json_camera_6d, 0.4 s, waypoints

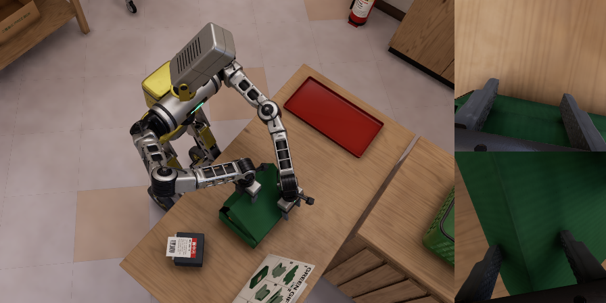R 76 169 1574, 5 52 85, 74 55 -38, 67. L 268 245 1649, 18 61 77, -67 65 -36, 70. Base. Camera 2448, 5 -44 -90
{"right": {"position": [0.076, 0.169, 1.574], "rotation": [0.668, -0.652, 0.358, 0.742, 0.550, -0.383], "gripper": 0.067}, "left": {"position": [0.268, 0.245, 1.649], "rotation": [0.722, 0.447, -0.528, -0.667, 0.652, -0.360], "gripper": 0.070}, "base": [0.000, 0.000, 0.000]}

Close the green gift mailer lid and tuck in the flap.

{"right": {"position": [0.086, 0.185, 1.586], "rotation": [0.671, -0.648, 0.360, 0.734, 0.512, -0.447], "gripper": 0.064}, "left": {"position": [0.268, 0.245, 1.649], "rotation": [0.722, 0.447, -0.528, -0.667, 0.653, -0.359], "gripper": 0.070}, "base": [0.000, 0.000, 0.000]}
